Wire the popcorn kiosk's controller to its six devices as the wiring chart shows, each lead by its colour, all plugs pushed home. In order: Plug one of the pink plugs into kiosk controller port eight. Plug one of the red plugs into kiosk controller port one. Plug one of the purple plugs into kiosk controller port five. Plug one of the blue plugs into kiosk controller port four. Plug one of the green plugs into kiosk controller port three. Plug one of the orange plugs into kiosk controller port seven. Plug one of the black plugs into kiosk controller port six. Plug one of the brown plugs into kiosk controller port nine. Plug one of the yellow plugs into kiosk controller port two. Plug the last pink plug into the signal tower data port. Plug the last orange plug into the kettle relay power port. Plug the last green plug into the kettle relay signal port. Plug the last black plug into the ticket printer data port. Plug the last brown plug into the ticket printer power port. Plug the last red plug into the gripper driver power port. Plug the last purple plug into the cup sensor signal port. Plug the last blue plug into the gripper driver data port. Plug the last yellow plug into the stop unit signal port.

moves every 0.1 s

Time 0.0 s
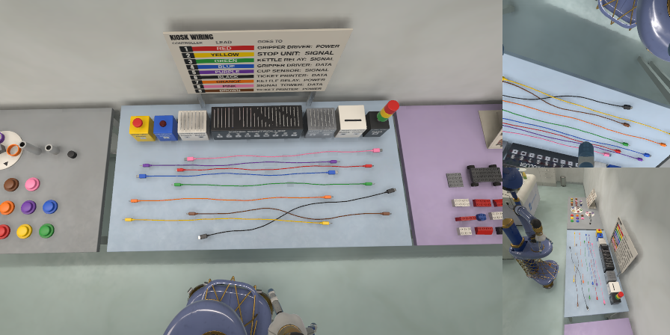C575 R515722202502600499401502512142t500418647i571541647m429541647e454668150

hold
R500499500t500506500i495497500m505497500
R500498500t500512500i490494500m510494500
Ri490494500m510494500
Rt500509499i491495499m509495499
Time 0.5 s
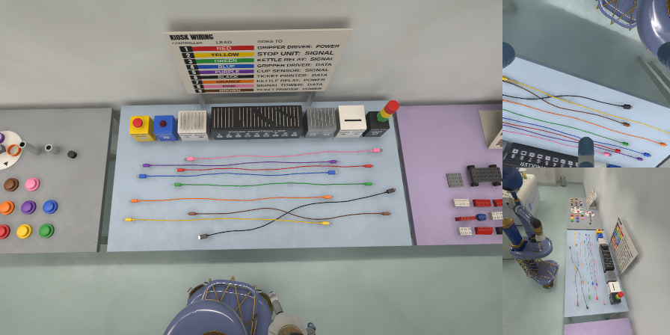C575 R515721202502600499401502512127t500429647i562536647m438536647e454668150

Rt500506500i491495500m509495500
Rt500505500i490495500m510495500
Rt500506500i490494500m510494500
R500498500t500507500i490494500m510494500
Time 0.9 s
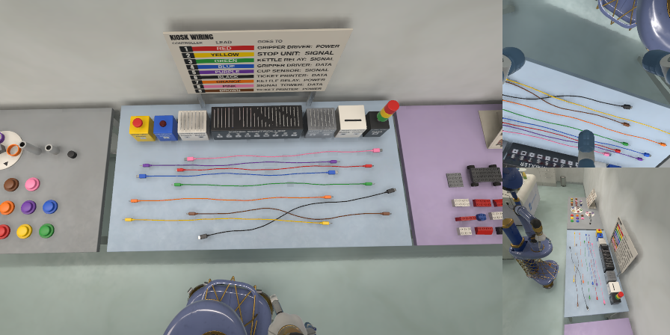C575 R515721202502600499401502512109t500435647i553530647m447530647e454668150

R500492500t500508500i490494500m510494500e500492500
R500484500t500508500i490494500m510494500e500483500
R500477500t500508500i490494500m510494500e500478500
R500473500t500508500i490494500m510494500e501478501
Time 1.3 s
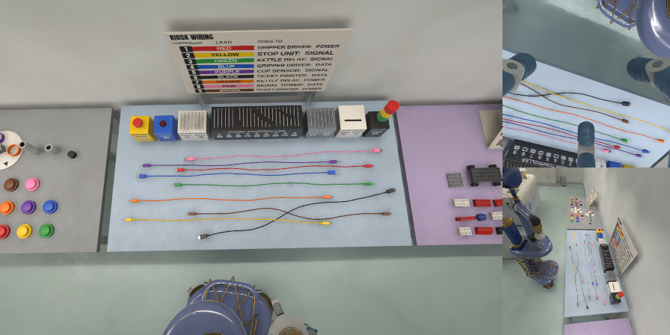C575 R515715202502600499401502512081t500446647i540523647m460523647e454662150

R500475500t500509500i489494500m511494500e501479501
R500479500t500509500i489494500m511494500e500480500
R500480500t500512500i489494500m511494500e500480500
R500480500t500512500i490494500m510494500e500480500
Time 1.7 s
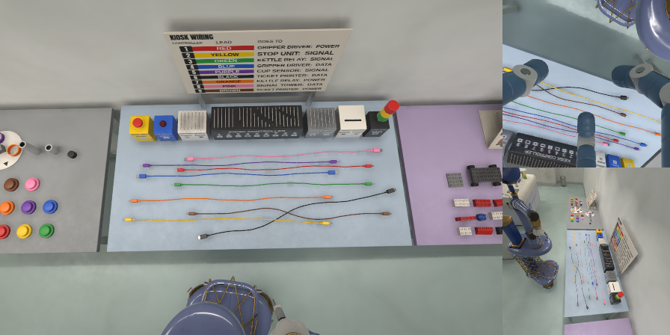C575 R515706201502600499401502512059t500455647i529517647m471517647e454653150

R501483500t500512500i495497500m505497500e500480500
R501490500t500512500i496498500m504498500e500483500
R500497500t500507500i498499499m502499499
Rt500505498i490494496m510494496
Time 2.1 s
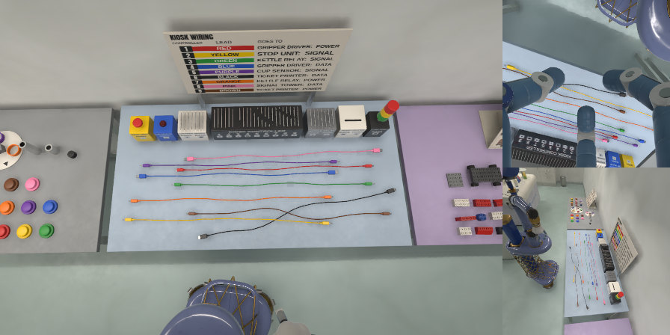C575 R515700201502600499401502512036t500471647i521512647m479512647e454647150

Rt500502500i499500500m501500500
Rt500503499i498499499m502499499
Rt500508498i493496497m507496497
Rt500503501i503501501m497501501 B502499501
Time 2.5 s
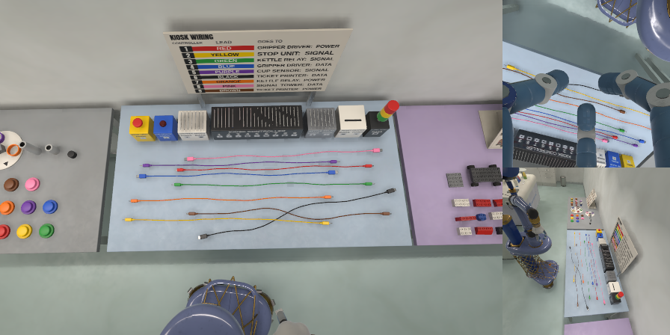C575 R515700201502600499401502512027t500475646i517510645m483510645e454647150

Rt500502499i498499499m502499499 B507495503
Rt500498502i506504503m494504503 B514490505
B521485507
Rt500499501 B529480510
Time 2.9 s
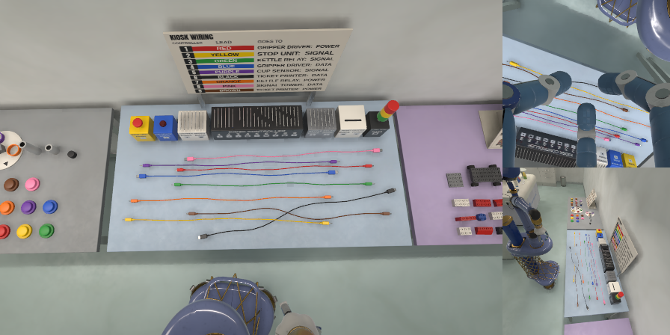C575 R519700207502600499401502511029t500476646i519511646m481511646e459647155

B535476513
Ri501500500m499500500 B540473515
B543470516
B546468517
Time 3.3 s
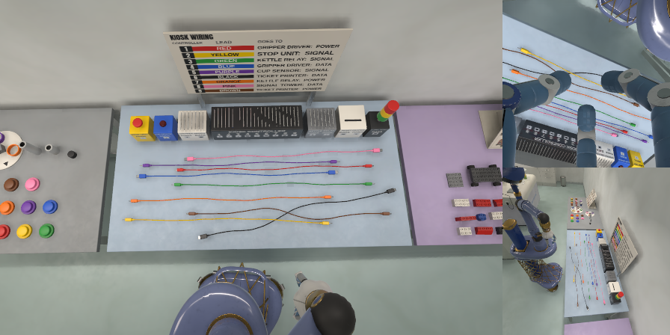C575 R530700225502600499400502507031t500476647i520512647m480512647e472647170

B547467517
B547467517
B547468517
B544470516
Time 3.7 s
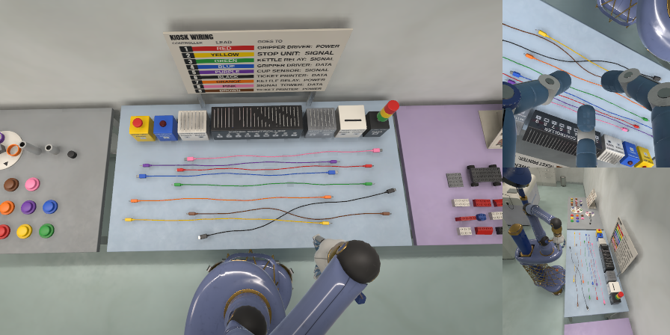C575 R542700247502600499400502501031t500476647i520512647m480512647e487647189

B540472514
B535476512
B529480511
B523484509
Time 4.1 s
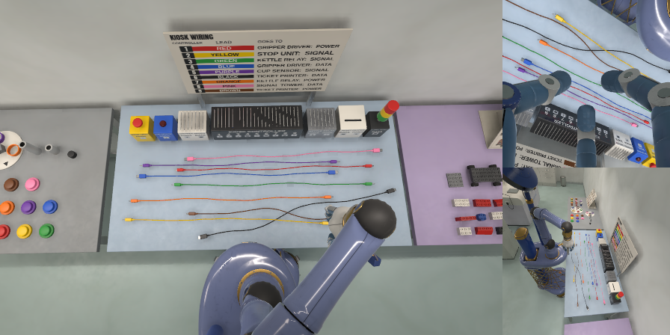C575 R551700264502600499400502498031t500476647i520512647m480512647e498647204

B515489505
B508495502
hold
hold
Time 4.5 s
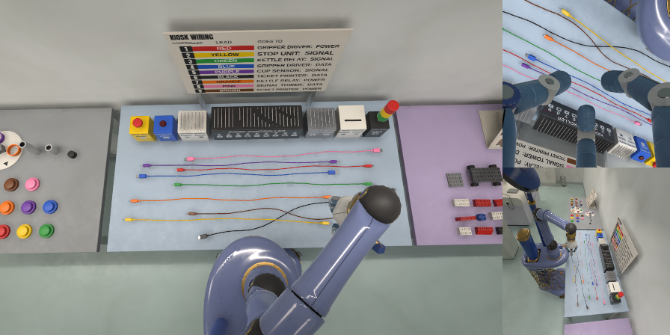C575 R553700269502600499400502497031t500476647i520512647m480512647e501647208

hold
hold
hold
hold
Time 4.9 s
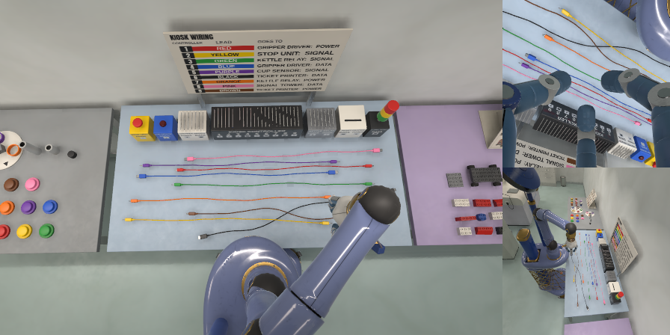C575 R553700269502600499400502497031t500476647i520512647m480512647e500647208

R501501500
R504503501499502498500
R510507502498506494500
R516511503497509491500
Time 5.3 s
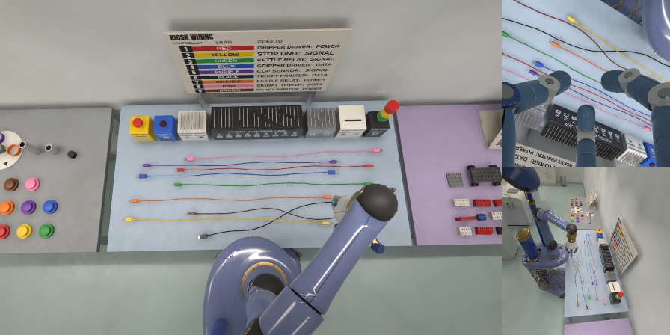C575 R555702269506600498400506501031t500476647i520512647m480512647e501647209

R521514504497511487500
R526517507498512483500
R529518510499513480500
R532519513501513477500
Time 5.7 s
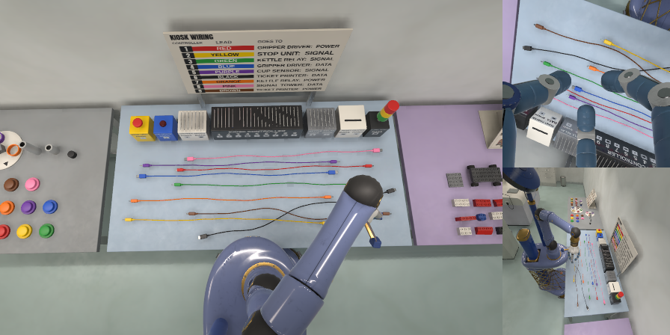C575 R566709272527596491406529518032t500476647i521512647m480512647e502647213

R534518519505511475500
R532517526509507473500
R526518535513503474500
R516520545517498477500
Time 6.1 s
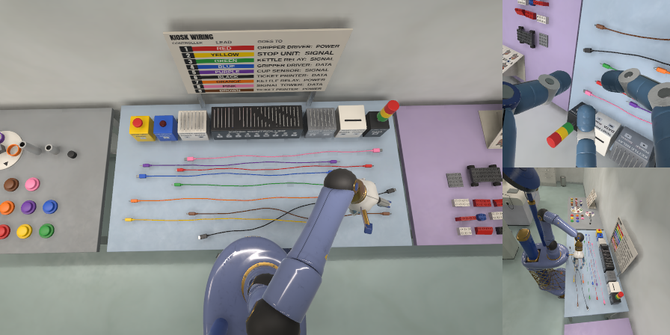C575 R582717286563578499427559535032t500476647i521512647m480512647e504646218

R503524553521492483500
R485530558523486490500
R465538559523482499500
R445547554521478510500
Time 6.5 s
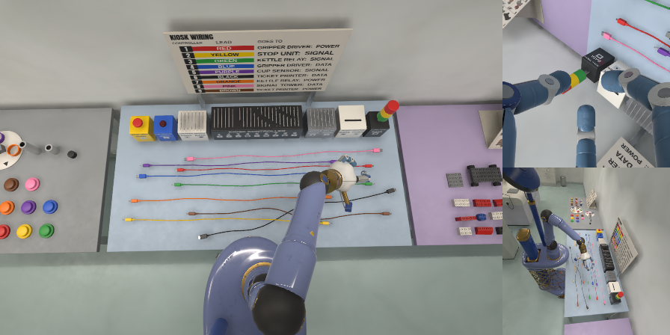C575 R573732312566567535425554538032t500476647i521512647m479512647e506646224

R433554542517477519500
R427560526512479529500
R434564518509490544500
R447562517506505556500
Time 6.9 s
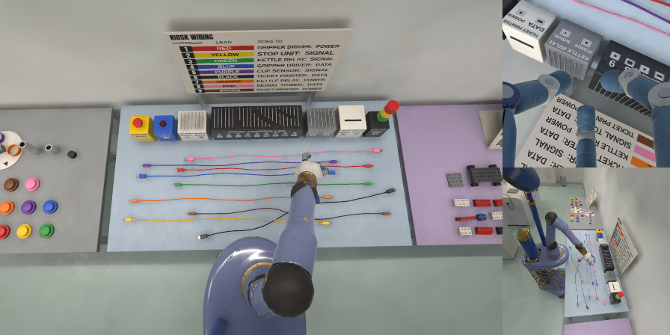C575 R543758324519580557404503529032t500476647i521512647m479512647e511648233

R458554516501515561500e544518548
R461546508495518561500e546524546
R465536500491518557500e541527543
R469529495487517553500e537530540
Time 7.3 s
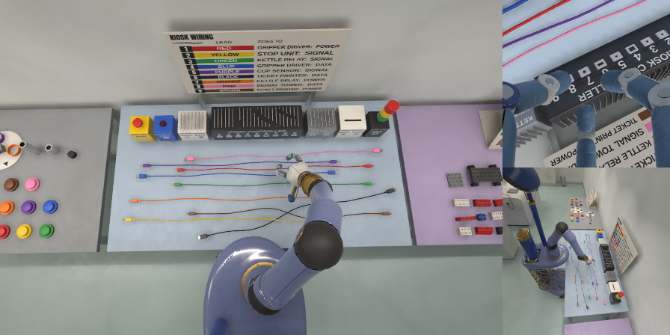C575 R526775327470579553437442551032t500476647i521512647m479512647e528657253

R474522492484515549500e533532535
R479516490483513544500e529532530
R484512489483511538500e525531525
R488509488484509533500e521528521
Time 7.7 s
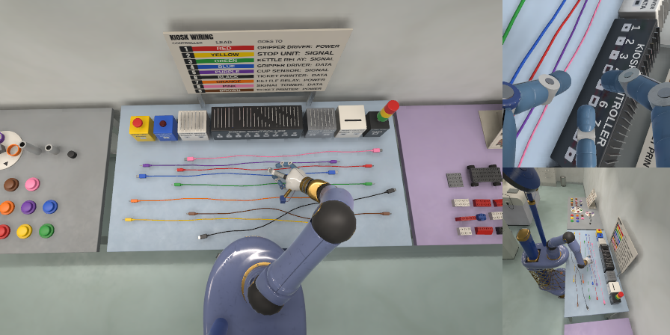C575 R515781322432557545498437577032t500476647i521512647m479512647e540669265

R491506489486507528500e517525517
R493503491488505522500e514520512
R496502493491503516500e510515509
R498501495495502510500
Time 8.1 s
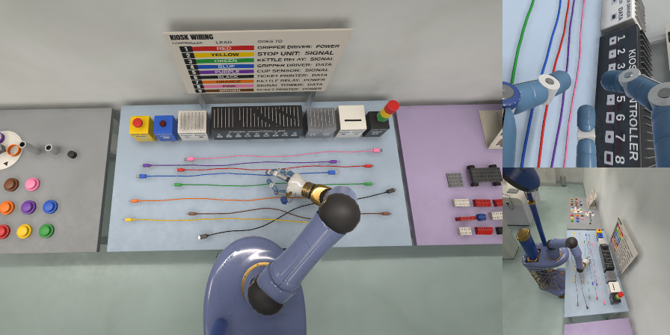C575 R512782319420542542520453586032t500476647i521512647m479512647e546678271

R499501498498501504500
R499500500499500501500
hold
R500500500
hold
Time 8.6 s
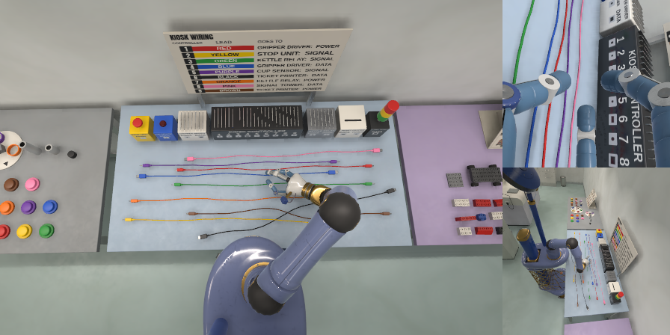C575 R511782319419541542522455586032t500476647i521512647m479512647e547679272

R486503505500497499500
R464507512499492497500
R450509517498489496500
R446509519498489495500
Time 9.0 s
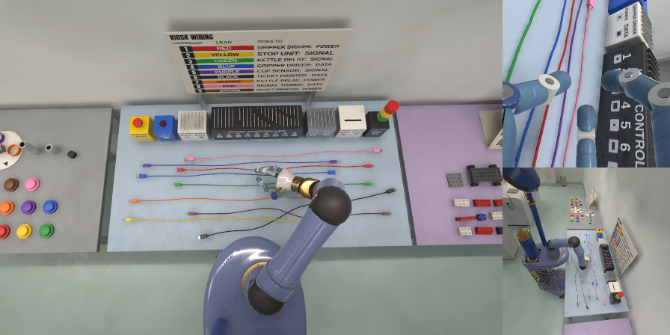C575 R498785323417544533511455589032t500476647i521512647m479512647e541680277

R447509518499489495500
R446510518499489496500
R446510518499489496500
R446511518499490495500
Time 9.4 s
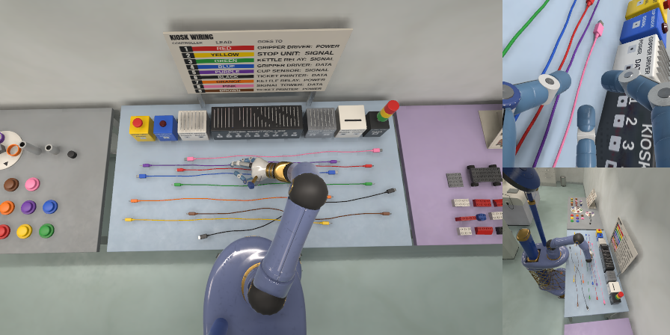C575 R478789329415549519495457590032t500476647i521512647m479512647e528684286

R446512518499490495500
R446511518500489495500
R446510519500489495500
R447510518500490495500
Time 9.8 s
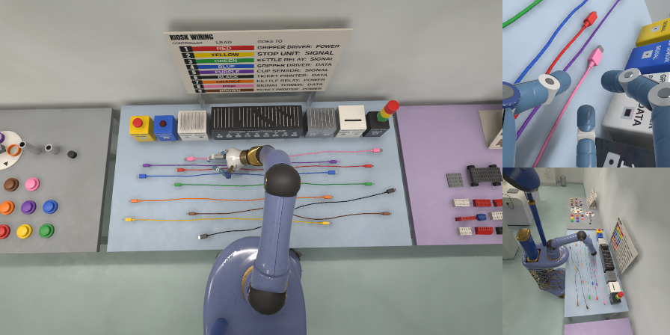C575 R454794336417555504477459588032t500476647i521512647m479512647e512690293

R457516516500492496500
R471523513
R485520509500499499500
R495509504501500500500
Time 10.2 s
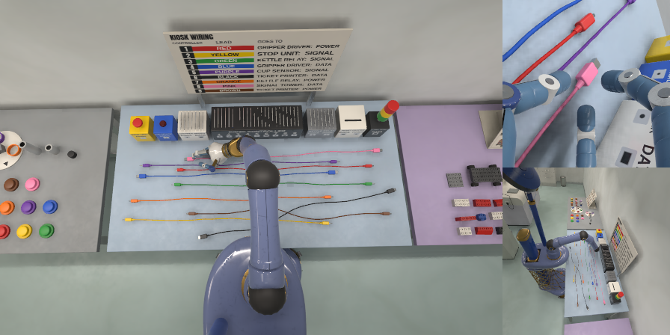C575 R437803343420559495466461585032t500476647i521512647m479512647e501700298

hold
hold
hold
hold
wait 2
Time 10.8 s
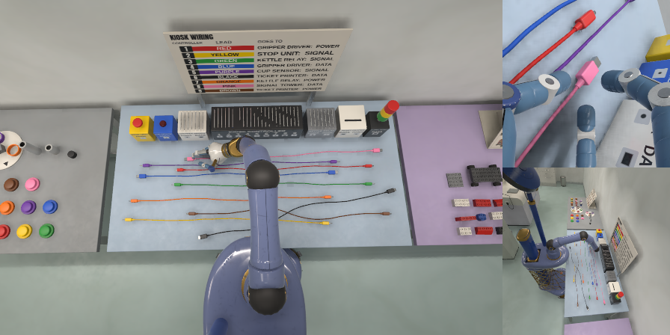C575 R437803343419559496467460585032t500476647i521512647m479512647e501701298

hold
R486506502
R473512504500499500500
R474515503e489518505
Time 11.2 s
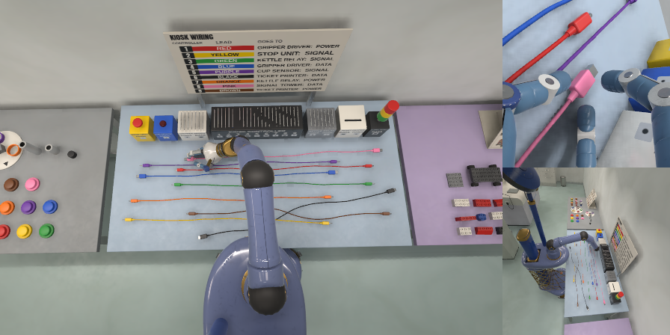C575 R430807344419559495465460585032t500476647i521512647m479512647e498704299

R485514501
R495508500
R497506500t500503501i495497500m505497500
Rt500508502i490494500m509494500
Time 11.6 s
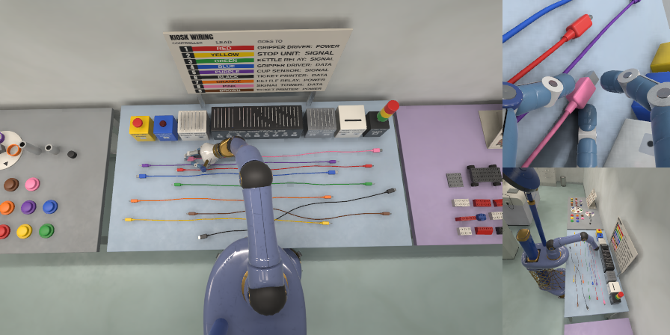C575 R428808344419559495466460585028t500480645i520511647m481512646e497707300

Rt500499501i496498499m503497499
Rt500504498i490494495m509494495
Rt500510495i484491491m517489490
Rt500513495i482490490m519487489
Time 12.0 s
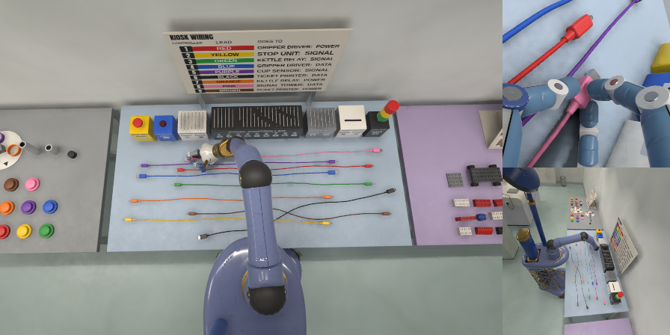C575 R428809344419559495466460585008t500486644i506503642m489511645e497707300

Ri488493493
R500502500500500500500i492495495
R500500500
R500497500
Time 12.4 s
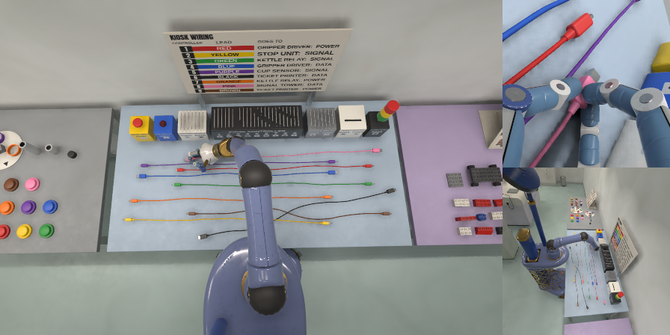C575 R428809344419559495466460585007t500486645i504502641m488511646e497707300

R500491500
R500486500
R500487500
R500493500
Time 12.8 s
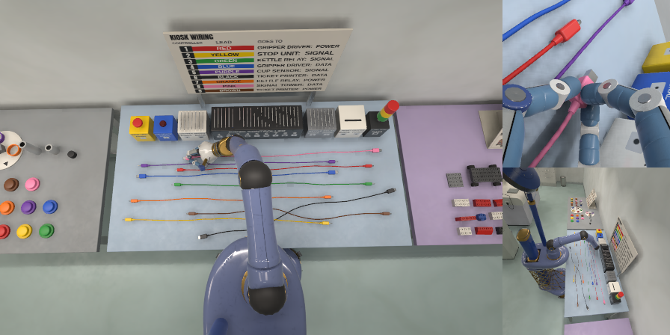C575 R427804344419559495466460585006t500486645i503502641m489511646e496704299

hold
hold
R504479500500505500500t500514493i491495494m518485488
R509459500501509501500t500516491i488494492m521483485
